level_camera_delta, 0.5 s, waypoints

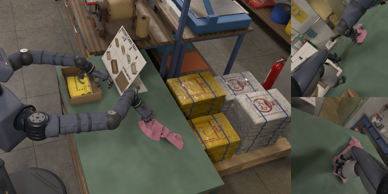R 155 1413 1179, 4 100 -1, 95 -4 -30, 0, tips 15 37 125, 25 51 126, 7 53 126, -10 40 62, -21 39 56. L -107 1276 1298, 21 98 0, -98 21 2, 35, tips 15 -22 124, 24 -72 126, 6 -72 125, -10 -40 66, -22 -39 60. Base. Camera 2270, 8 72 69, 99 -11 0

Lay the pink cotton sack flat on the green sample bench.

R495487501500500501547t500476499i500527501m500527500r500500502l500500501 L501501501500500500501t500500500i500500500m500499500r500500500l500500500 B500500500
